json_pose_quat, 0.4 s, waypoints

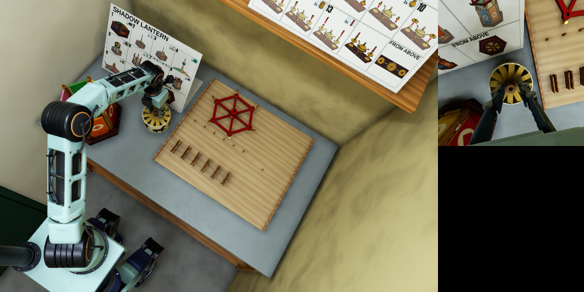R 588 130 95, -1 0 -100, 0 -100 0, 37. Base. Camera 156 -275 1321, 34 9 -93, 53 -84 12
{"arm": {"position": [0.588, 0.130, 0.095], "rotation": [0.002, 1.000, -0.002, -0.005], "gripper": 0.037}, "base": [0.000, 0.000, 0.000]}

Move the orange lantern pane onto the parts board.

{"arm": {"position": [0.563, 0.151, 0.173], "rotation": [0.000, 1.000, -0.002, -0.002], "gripper": 0.027}}
